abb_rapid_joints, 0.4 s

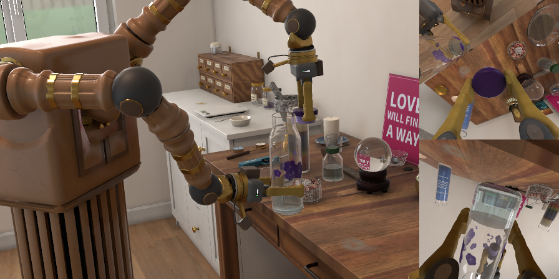R joints 94 -11 33 85 -30 55 -24, 526 162 129, 63 75 -18, -76 64 0, 71. L joints 139 16 12 85 -24 -55 40, 539 280 279, 3 1 -100, -47 88 0, 56. Torso joints 429. Camera 950 -1051 591, -44 86 -26, 90 43 -8
T_ROB_R: MoveAbsJ [94.5,-11.0,32.8,85.3,-29.6,54.7,-24.0], vmax, fine, tool0;
T_ROB_R: g_MoveTo 70.5;
T_ROB_L: MoveAbsJ [138.7,15.5,11.6,84.5,-24.3,-55.3,40.3], vmax, fine, tool0;
T_ROB_L: g_MoveTo 56.0;
Set_torso [429.5];

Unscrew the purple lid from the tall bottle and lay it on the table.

T_ROB_R: MoveAbsJ [94.5,-11.0,32.8,85.3,-29.7,54.8,-24.0], vmax, fine, tool0;
T_ROB_R: g_MoveTo 61.2;
T_ROB_L: MoveAbsJ [121.1,22.6,17.4,83.7,-39.3,-42.6,6.8], vmax, fine, tool0;
T_ROB_L: g_MoveTo 46.7;
Set_torso [430.3];
